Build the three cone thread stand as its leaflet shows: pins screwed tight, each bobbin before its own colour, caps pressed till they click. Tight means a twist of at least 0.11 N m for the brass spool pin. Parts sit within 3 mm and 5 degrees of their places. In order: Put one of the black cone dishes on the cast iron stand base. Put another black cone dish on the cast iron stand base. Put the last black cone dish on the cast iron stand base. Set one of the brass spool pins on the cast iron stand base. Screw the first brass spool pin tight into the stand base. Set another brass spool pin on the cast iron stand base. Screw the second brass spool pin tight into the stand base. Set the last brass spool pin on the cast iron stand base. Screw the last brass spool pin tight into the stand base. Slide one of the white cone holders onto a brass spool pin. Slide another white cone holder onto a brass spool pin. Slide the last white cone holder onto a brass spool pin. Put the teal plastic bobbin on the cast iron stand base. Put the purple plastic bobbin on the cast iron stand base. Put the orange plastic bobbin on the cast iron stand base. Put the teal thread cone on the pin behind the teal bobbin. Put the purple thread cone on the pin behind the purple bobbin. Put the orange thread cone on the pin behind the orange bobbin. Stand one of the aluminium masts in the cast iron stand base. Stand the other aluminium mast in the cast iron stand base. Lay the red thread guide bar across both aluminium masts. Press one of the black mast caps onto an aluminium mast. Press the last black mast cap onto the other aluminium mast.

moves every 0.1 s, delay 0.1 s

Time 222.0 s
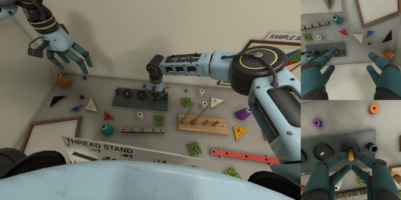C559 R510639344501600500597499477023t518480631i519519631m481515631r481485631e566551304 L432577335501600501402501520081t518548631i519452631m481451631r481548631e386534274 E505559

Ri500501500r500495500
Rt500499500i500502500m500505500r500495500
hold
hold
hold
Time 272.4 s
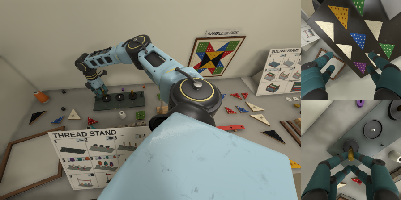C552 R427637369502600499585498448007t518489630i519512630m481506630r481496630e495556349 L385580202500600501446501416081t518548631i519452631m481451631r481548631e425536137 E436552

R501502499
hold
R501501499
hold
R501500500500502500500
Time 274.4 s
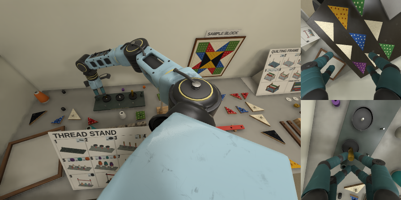C552 R425638370501600498546498411007t518489630i519512630m481506630r481496630e493557348 L384580202500600501446501416081t518548631i519452631m481451631r481548631e425536137 E436552

R500499502500517500500
R500499501500516500500
R500499501500515500500
R501500501500514500500
R501500501500512500500
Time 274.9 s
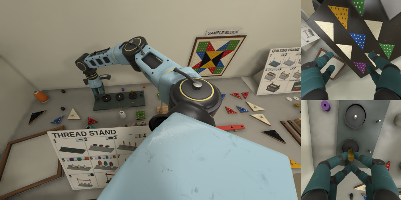C552 R424638371500600498526497403007t518489630i519512630m481506630r481496630e492557348 L384579202500600501446501416081t518548631i519452631m481451631r481548631e425536137 E436552

R501500501500509500500
R501500500500506500500
hold
hold
hold
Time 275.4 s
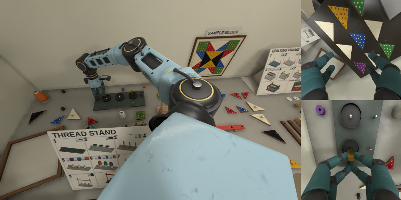C552 R424638371500600497515497401007t518489630i519512630m481506630r481496630e492557347 L385579202500600501446501416081t518548631i519452631m481451631r481548631e425536137 E436552

hold
R502499500
hold
R502500500
R501501499
R501502499
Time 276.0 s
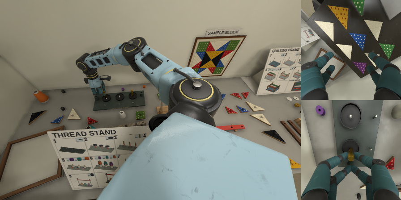C552 R424638371500600497515497401007t518489630i519512630m481506630r481496630e492557348 L384579202500600501446501416081t518548631i519452631m481451631r481548631e425536137 E436552

R501502499
R501502499
R501502499
hold
R502500499500501500500
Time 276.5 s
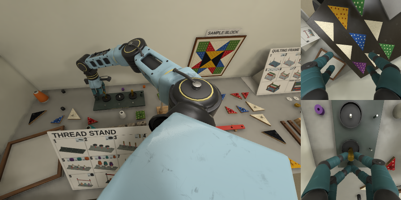C552 R424639371500600497515497401007t518488630i519512630m481506630r481496630e492558347 L385579202500600501446501416081t518548631i519452631m481451631r481548631e425536137 E436552

R502500500500504500500
R502500501500508500500
R502500502500515500500
R502500503500520500500
R502500503500524500500i499474485
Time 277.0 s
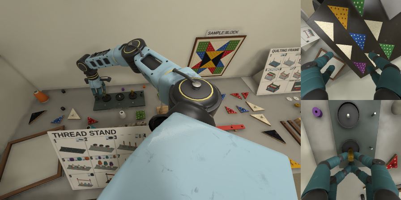C552 R424639372500600498503498400007t518488630i519512630m481506630r481496630e492558347 L385579202500600501446501416081t518548631i519452631m481451631r481548631e425536137 E436552

R502500503500526500500e497499498
R503500503500526500500e497498498
R503500503500526500500
R503500504500526500500
R504500504500527501500
